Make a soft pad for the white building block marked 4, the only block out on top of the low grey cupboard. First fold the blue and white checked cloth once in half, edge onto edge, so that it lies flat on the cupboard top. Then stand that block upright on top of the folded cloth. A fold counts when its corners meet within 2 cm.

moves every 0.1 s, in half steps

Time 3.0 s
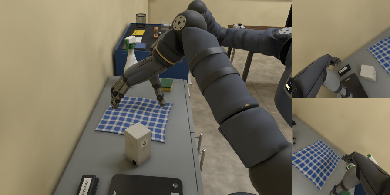C532 R524593472500600500400500508096t515488623i521606624m504606625r487607622l472604602e593585524 L498582373500600500600500492096t515512623i521394624m504394625r487393622l472396602e554570305

Rt500501500i500499500m500499500r500499500 Lt500499500i500501500m500501500r500501500
R500504500t500509501i500491501m500491500r500491500l500493504 L502504505t500491501i500509501m500509500r500509500l500507504
R502508501t500511501i500487501m500488500r500488500l500491505 L505510513t500489501i500513501m500512500r500512500l500509505
R504518500500502500500t500515501i500486501m500488500r500488500l501491504 L513522530500504500500t500485501i500514501m500512500r500512500l500509504
R504528500500504500500t500513500i500488500m500488500r500488500l501490504 L521536547500506500500t500487500i500512500m500512500r500512500l501510504
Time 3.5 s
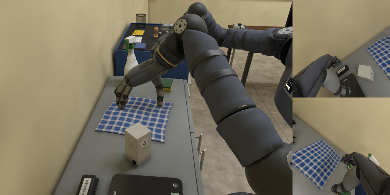C532 R524596471500600500400500509076t515501624i521591626m504594625r488594622l472595607e594585524 L500586377500600500600500490076t515498624i521409626m504406625r488406622l472405607e553571307

R505542502500506500500t500513500i500488500m500488500r500488500l500492503 L526548560500506500500t500487500i500512500m500512500r500512500l501508503
R508554501500506500500t500513500i500489500m500488500r500488500l500487502 L527552567500506500500t500487500i500511500m500512500r500512500l500513502
R508560501500506500500t500513500i500488500m500488500r500488500l500487500 L530554570500506500500t500487500i500512500m500512500r500512500l500513501
R508562501500506500500t500511500i500489500m500488500r500488500l500490499 L531554571500506500500t500489500i500511500m500512500r500512500
R509564500500506500500t500508500i500494500m500495500r500495500l500492499 L530556570500508500500t500492500i500506500m500505500r500505500l500508499
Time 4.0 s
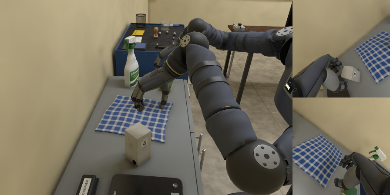C532 R526611472500600500401500515039t515520624i521573626m504575625r488575622l473577609e599590526 L508600395500600500599500485039t515480624i521427626m504425625r488425622l472422610e550578316

R511564500500508500500t500502500i500496500m500495500r500495500 L528556570500508500500t500498500i500504500m500505500r500505500l500503499e490524542
R509564500500508500500t500498500i500499500m500499500 L527560567500506500500t500502500i500501500m500501500r500503500l500503500e492524542
R508564501500506500500t500506499i500495499m500496499 L527566562500506500500t500494499i500505499m500504499l500501500
R508564501500506500500t500500499i500499500m500499500 L524574555t499500500i500501500m500501500
R508564501500506500500t501508498i500496499m500498499 L520578544502504501500t500492498i500504499m500502499
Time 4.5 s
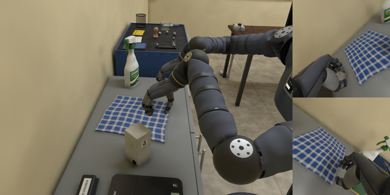C532 R529628472500600500402500521032t515524624i521569625m504572625r488572622l473573609e605596527 L515618412500600500598500479032t515476624i521431625m504429625r488428622l473427609e548586327

R504562500t500499500i500502500m500499500 L515584535502504501500t500501500i500498500m500501500
R503562499500502500500t500499501 L513588525
R503556499 L508588517500502500500m500500501e510538507
R503544499 L503582508
R502530501 L501564503
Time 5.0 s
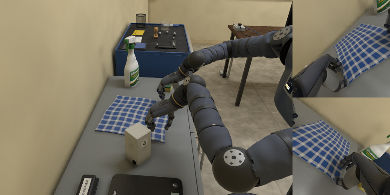C532 R529642472500600500403501522033t515523624i521571625m504570625r488572622l473573609e608601526 L517640417500600500597500477032t515477624i521429625m504429626r488428622l473427609e550598331

R501520498 L502544501
R500510500 L500522500
L500508500
hold
hold
R500502500 L498502499
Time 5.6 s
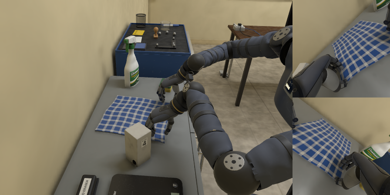C532 R529644472500600500403500522033t515523624i521571625m504570625r488572622l473573609e609602526 L517644417500600500597500477032t515477624i521429625m504429626r488428622l473427609e552601331

R494512499e496500498 L493512501
R488524501e495504496 L488524503
R490530502e498508495 L489528504
R495528502 L493526501
R498516499 L498516499
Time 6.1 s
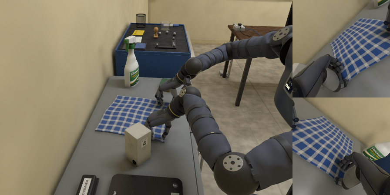C532 R527649473500600500403500522033t515522624i521570625m504570624r488572622l473573609e609603525 L515649418500600500597500477032t515477624i521430625m504430625r488428622l473427609e552603332

Rm500501501 Lm500499500
Rm500501501
Lt500501501
R500510500t500502500i500498501m500499501r500497500l500498500 Lt500498501i500502501m500502501r500502500l500502500
R500508500t501504499i500499500m500500501r500494500l500495500 L498506499t500497500i500501500m500500501r500505500l500505500
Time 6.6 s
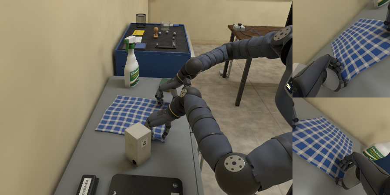C532 R527649473500600500403500522032t515523624i521570625m504569625r488570622l473572609e609604525 L515649418499600500597501477031t515476625i521430626m504430625r488429622l472428609e553603332

R500504500t501509499i500497500m500499500 L498504499t501492499i500504500m500502500r500506500l500506500
Rt501513497i500495498m500497499r500496500l500495500 Lt501487497i500507499m500504499r500506500l500506500
R500504500t501510498i500495499r500498500 L501504498i500506499
Rt500507498i500496499m500497499r500498500 Lt500492498i500505499m500504499r500503500l500503500
Ri500497500m500498500r500498500l500499500 Lt500496499i500504499m500503500r500503500l500503500
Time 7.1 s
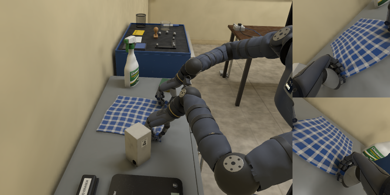C532 R527650473500600500403500522015t516536622i521565624m504566624r488565622l472566609e609604525 L515649418500600500597500477013t516463622i521436624m504435624r488437622l472435609e552603332

Rt500502500r500498500l500498500
Ri500498500m500498501r500498500 Lt500498500m500502500r500502500l500502500
Rt500502500i500498500l500498500 Lt500497500i500503500m500502500r500502500l500502500
Rt500502500i500497500m500498500r500498500l500498500
Rt500503500m500498500r500498500l500498500 Lt500497499i500504499m500502500r500502500l500502500
R500502500i500497500r500498500l500498500 L500502500t500496499m500502500r500502500l500502500
Rt500503499i500497499m500498500r500498500l500498500 Li500504499m500502500
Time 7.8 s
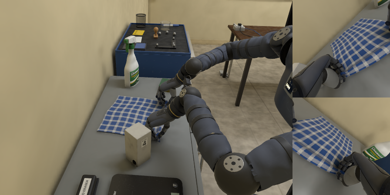C532 R527649473500600500403500522009t516539622i521562625m504562624r488561622l472563609e609603525 L515649418500600500597500477009t516462622i521439624m504439624r488441622l472439609e553603332

Rt500503499i500496499m500498500r500498500l500498500
Rt500503499m500498500r500498500 Lr500501500
Lt500495499i500504499m500501500l500501500
Rr500499500l500499500 Lr500501500
Li500505499m500502500
R500500500 L500500500t500495498r500501500l500501500
R500494500 L498494499t500494498
R497486501m500499500 L496486500i500505499m500502500r500501500l500501500
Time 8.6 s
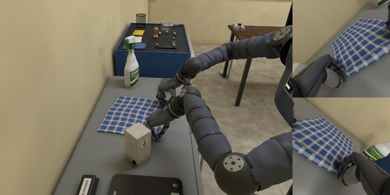C532 R527649473500600500403500522005t516540622i521560624m504560624r488558622l472560609e608603525 L515649418500600500597500477007t516462623i521439625m504441624r488443622l472441609e552603332

R493474501t500503500r500499500 L493476501
R490468502i500498500l500499500 L492468503i499506499r500501500
R493470501 L493470501t501494498r500501500l500501500
R496480500t500503499i500496499m500499500r500499500l500498500 L496478500i499507498m500501499
R497490501t500504499m500498500r500498500 L497490501r500501500
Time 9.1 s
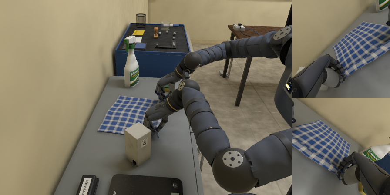C532 R526643473500600500403500522004t516541622i521559624m504559624r488557622l472559609e607602525 L513643418500600500597500477002t516459622i521441625m504442624r488444622l472442609e551600332

hold
Lt500496499m500501500
Ri499496499l500499500
Rt500504498
R498498499m500498499 L498498499l501501500
R490492502i500495499m500498500r500499500 L490490502m500501500r500501500
R478482505t500505499 L478480505e492482507
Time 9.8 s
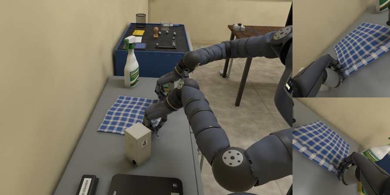C532 R525642473500600500403500522003t516541622i520558624m504558624r488555622l472557609e606601525 L512641418500600500597500477002t516459622i521441625m504443624r488445622l473443609e551599333

R458466510i500496499 L460466511e486468516
R441452515 L441454513
R426450517t500506498i500495499m500498499r500499500l500499500 L427450515
R419458518 L419458518
R414480520t500506498l500498500 L414480520t500495499
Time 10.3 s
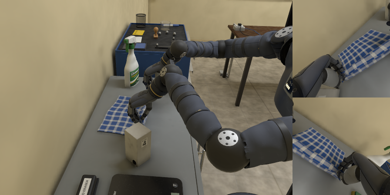C532 R508631477501600500403501522002t516541623i521558625m504557625r488554622l472556609e595599520 L496631422500600500597500477002t516459622i521441625m504443624r488446622l473444609e547591340

R409506522e451496467 L411506523
R411534521501502503500t500507498m500498500 L411534521i500505499m500502500
R416550521 L416552521i500506498r500501500l500501500
R428560518i500494498m500497499r500499500 L428560518e510492575
R441556513 L443558514t501494498i500507498m500502499l500502500e511482573
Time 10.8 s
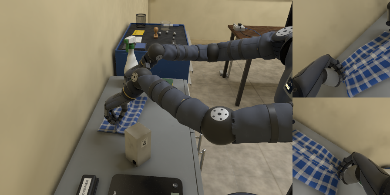C532 R486639483501600500403501523002t516541623i521558625m504557625r488553622l472555609e583601510 L474639428501600500597499477001t516458623i521441625m504443625r488447622l473444609e548588359

R465546509t500508497l501499500 L464544508r500501500
R485534504r500499500 L483530503
R497520501 L496516500m500502499
hold
hold
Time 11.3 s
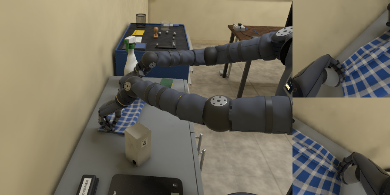C532 R481647484500600500403500523002t516541623i521558625m504557625r488552622l473554609e581603506 L469646429500600500597500477001t516459623i521442625m504444625r488448622l473446609e550588368

R500500500 L500502500
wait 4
Rt500507497i499494498 Lt500494498
Rt500501499i499499499m500502500r499505500l499505501 Lt500500499i499501499m500498500r499495500l499495501
Rt499490501i500507500m500509501r500512500l499511501 Lt499511501i500493500m500490501r500491500l497487501
Rt499482501i500513500m500514500r500516500l498517501 Lt499518502i500487500m500485501r500481500l499484500
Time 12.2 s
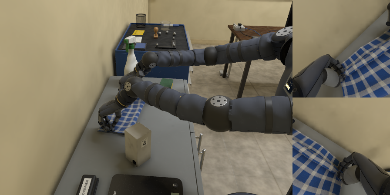C532 R481647484500600500403500523005t515539623i521559625m504559625r487556622l472558610e581603506 L469646429500600500597500477005t515461623i521441625m504441625r487443622l472441610e551588368

Rt500481501i500514500m500513500r501511500l500516500 Lt499519502i500487501m500487501r500485500l500489500
Rt500488501i500508500r500510500 Lt500512501i500492500r500489500l501491499
Lt500505500l501495499
Rt500499500
hold
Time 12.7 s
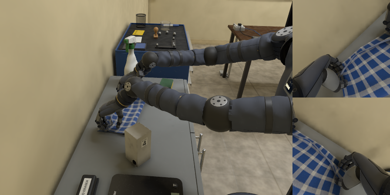C532 R481647484500600500403500523036t515521624i521572625m504572625r488572622l472574610e581603506 L469647429500600500597500477035t515478624i521428625m504428626r487428622l472426609e551588368

hold
R500498500t500496500i500504500m500504500r500505500l500505500 L501498498t500503500i500497500m500496500r500497500l500496500
R500486500t500495500i500505500m500505500 L501488498t500512500i500488500m500488500r500488500l500489500
R500474500 L500476500t500520500i500480500m500481500r500481500l501485500
R500458500 L502460501t500524500i500476500m500478500r500479500l501482497
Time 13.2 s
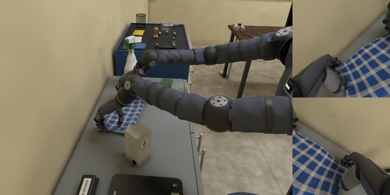C532 R481644484500600500403500523044t515517624i521576625m504577625r487577622l472579610e580602507 L469644429500600500597500477056t515488625i521417626m504418626r487417622l472416609e550587367

R503448499 L503450499i500484500m500483499r500484500
R511442500 L502442495500502500500e489468475
R523440504 L508440488500506500500l500497499
R549442509 L522436470501512503500m500499500
R573448513e547482552 L536434455500518504500l500499500
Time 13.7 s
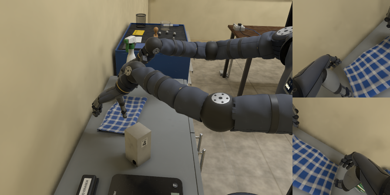C532 R486629485499600500403499523046t515517624i521577625m504577625r487577622l472579610e583598511 L471629426499600500596501473090t515506624i521401625m504401625r487401622l473403606e546580356

R587452515e556480556 L543434443500522504500l499498499
R590454514499498497500e561480554 L546434442500526504500
R589456516499496497500e563476550 L548440438500528504500
R588456518 L548444438500528504500
R588456518500496500500 L549454434501530507500
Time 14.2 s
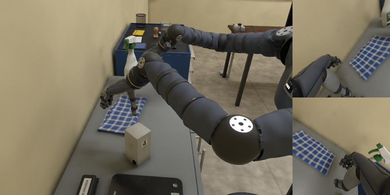C532 R509617489500600500402500522046t515517624i521577625m504577625r487577622l472579610e599592526 L483613411493600501587506452090t515506624i521401626m504401625r487401622l473404606e546576328

R589456516500494500500 L550470433501532507500
R586458514499492497500 L549488434500532504500r500499500
R577462515499492497500 L545500439500532504500
R556472512 L538510449500528504500
R534482507 L529516460500520504500e529508445
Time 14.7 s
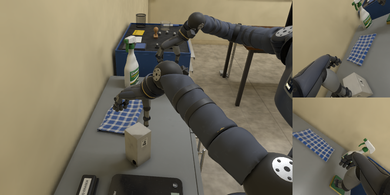C532 R530607493499600500401499516046t515517624i521577625m504577625r487577622l472579610e617583534 L495610395488599504570512429090t515506624i521401626m504401625r487400622l473404606e554578305

R514492502 L517522477499512502500
R504498502 L507524490500506500500
R499500502500498500500 L501516498
L498506499
hold
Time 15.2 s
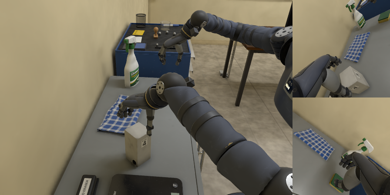C532 R532606493500600500401500515046t515517624i521577625m504577625r487577622l472579610e619582535 L497614392487599505565512425090t515506624i521401625m504401625r487400622l473404606e557579301

hold
L500508500
L499520502500498500500
L499532502
L499540502
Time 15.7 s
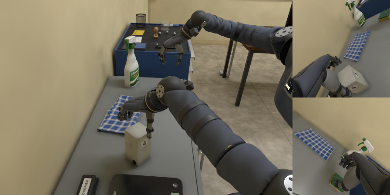C532 R532606493500600500401500515046t515517624i521577625m504577625r487577622l472579610e619582535 L497618392487599505566512426090t515506624i521401625m504401625r487400622l473404606e557581301

L500544500
L502542501t500496500i500504500m500504500r500503500l500505502
L502534501t500495500i500505500m500505500r500504500
L500524500m500505500l500506502
L500512500t500496500i500504500m500505500r500504500l500505501
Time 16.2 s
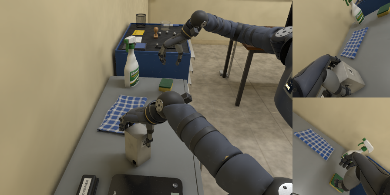C532 R532606493500600500401500515046t515517624i521577625m504577625r487577622l472579610e619582535 L497627392487599505566512426081t515501625i521406626m504405625r487404622l473411609e558586301

L500504500t500496500i500504500m500505500r500504500l499503500
Lt500496500i500504500m500505500l499500499
Lt500496500i500504500m500505500r500504500l499498499
Lt500496500i500504500m500505500r500504500l499497498
Lt500496500i500504500m500505500r500504500l499497498
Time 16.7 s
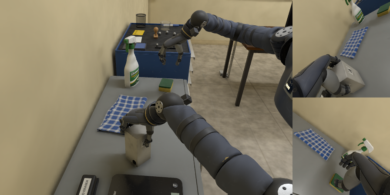C532 R532606493500600500401500515046t515517624i521577625m504577625r487577622l472579610e619582535 L497628392487599505566512426069t515496625i521412626m504413625r487409622l473418611e558586301

Lt500496500i500504500m500505500r500504500l499492498
Lt500496500i500505500m500505500r500504500
Lt500496500m500505500r500504500
Lt500501500i500505500m500499500r500504500
Lt500496500i500501500m500501500r500507500
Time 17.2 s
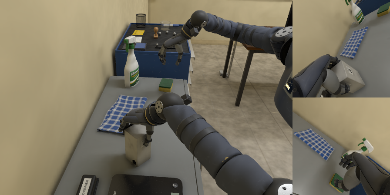C532 R532606493500600500401500515046t515517624i521577625m504577625r487577622l472579610e619582535 L497628392487599505566512426062t515494624i521417626m504417625r487415622l472410609e558586301

Lt501487500i500505500m500503500
Lt501477498i500508499m500506499r500503499l500501500
Lt501476498i500510499
Lt500476497i500511499m500507499r500503499
Lt500477497i500512499l500502500
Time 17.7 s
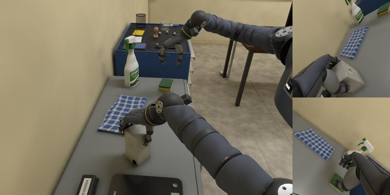C532 R532606493500600500401500515046t515517624i521577625m504577625r487577622l472579610e619582535 L497628392487599505566512426059t516491625i521417625m504417625r487417621l472412609e558586301

hold
hold
L500488500l500501500
L500476500
L500460500
L503450499r501503500l500501500e494468499
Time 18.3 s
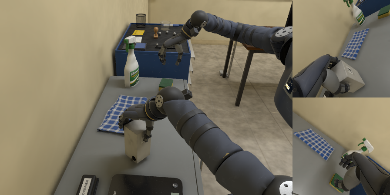C532 R532606493500600500401500515046t515517624i521577625m504577625r487577622l472579610e619582535 L497624392487599505566512426059t516491625i521417625m504417625r487417621l472414609e558585301

L503454499e497474497
L500468500e498486499
L500484500e497490503
Lt499478497l500501500e501498498
hold
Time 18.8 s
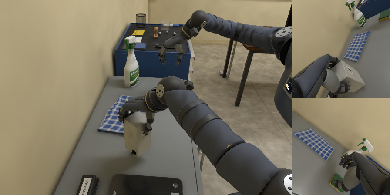C532 R531606493500600500401500515046t515517624i521577625m504577625r487577622l472579610e619582535 L497616392487599505566512426059t515491624i521417625m504417625r488417622l472415609e557581301

hold
L496498514500496500500
L490498531500494500500l500501500
L484500561500490500500
L477500584500486500500
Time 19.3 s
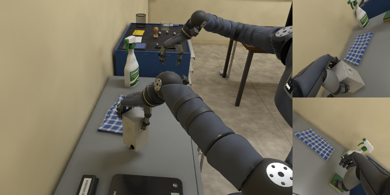C532 R532606493500600500401500515046t515517624i521577625m504577625r487577622l472579610e619581535 L494617401487599504570512430059t515491624i521418625m504417625r488417622l472417609e554581307

L474498600500484500500e461492596
L473498604500482500500
L471498603499482502500
L471498603499482502500
L471498603499482502500
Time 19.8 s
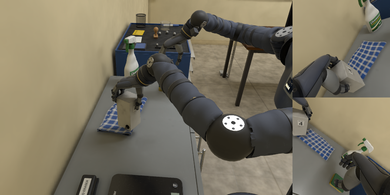C532 R532606493500600500401500515046t515517624i521577625m504577625r487577622l472579610e619582535 L486617428487599502581512442059t515491624i521418625m504417625r488417622l472417609e545580336

L472498606501482503500
L472500606502482501500e509470631
L472500601500482500500e523464640
L474500587499484502500e536474630
L481508571501488503500
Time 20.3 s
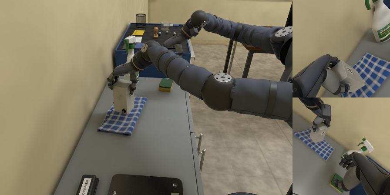C532 R532606494500600500401500515046t515517624i521577625m504577625r487577622l472579610e619582535 L479618454487599499589511455059t515491624i521418625m504417625r488417622l472417609e550574371

L488526541501492503500
L495542515
L496538500
L498524499
L500510500
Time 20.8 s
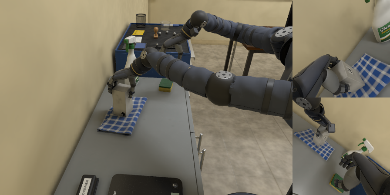C532 R531606493500600500401500515046t515517624i521577625m504577625r487577622l472579610e619582535 L478626458487599500590512457059t515491624i521418625m504417625r488417622l472417609e555577382

hold
hold
hold
hold
hold
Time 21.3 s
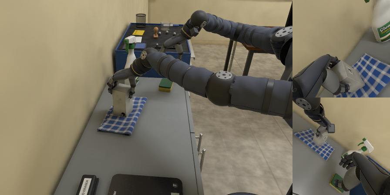C532 R532606493500600500401500515046t515517624i521577625m504577625r487577622l472579610e619582535 L478626458486599500590512457059t515491624i521418625m504417625r488417622l472417609e555578382

Lt500489500i500506500m500504500r500502500l500501500
Lt500501500i500501500m500501500r500501500l500499500
Lt500502500i500498500m500498500r500498500l500498500
R501500498 Lt500502500i500497500m500497500r500497500l500497500
Lt500503500i500496500m500496500r500495500l500496500
Lt500507500i500492500m500492500r500492500l500494499
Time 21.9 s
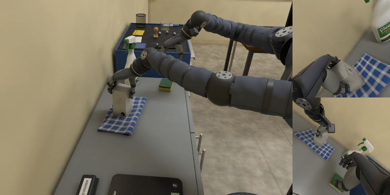C532 R532606493500600500401500515046t515517624i521577625m504577625r487577622l472579610e619582535 L478626458486599500590512457065t515494624i521414626m504414626r488414622l472414609e555577382

Lt500506500i500492500m500492500r500492500l501494499
hold
Lt500501500l500497499
Ll499497499
L500494500t500505500i500494500m500494500r500494500l499493497
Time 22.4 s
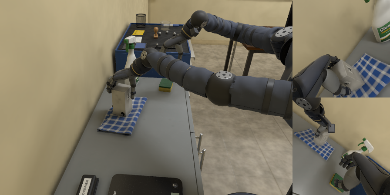C532 R532606493500600500401500515046t515517624i521577625m504577625r487577622l472579610e619582535 L478626458486599499590512457079t515500624i521406626m504407626r488406622l472407608e555578382

L500480500
L501456498
L501432498
L506420492
L511416481
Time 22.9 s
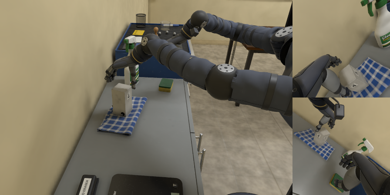C532 R532606493500600500401500515046t515517624i521577625m504577625r487577622l472579610e619582535 L479611457486599500590512457090t515505624i522401626m504401626r488400622l472401605e553571380

L517420457e471450428
L528434434e465448397
L535448417e469456389
L537454418
L532462433
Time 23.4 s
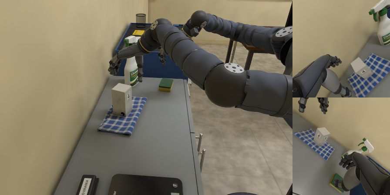C532 R532606493500600500401500515046t515517624i521577625m504577625r487577622l472579610e619582535 L487595439486599500590513457090t515505624i521401626m504401626r488400622l472400605e546560356

L522474455
L512486474
hold
L501500498
hold
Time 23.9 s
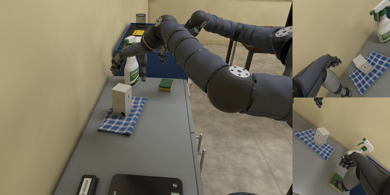C532 R532606493500600500401500515046t515517624i521577625m504577625r487577622l472579610e619582535 L489592434486599500590512457090t515505624i521401626m504401626r488400622l472400605e545559348

hold
hold
hold
hold
hold
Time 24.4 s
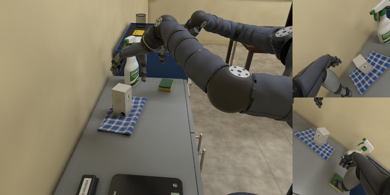C532 R532606493500600500401500515046t515517624i521577625m504577625r487577622l472579610e619582535 L489592434486599500590512457090t515505624i521401626m504401626r488400622l472400605e545559348

done
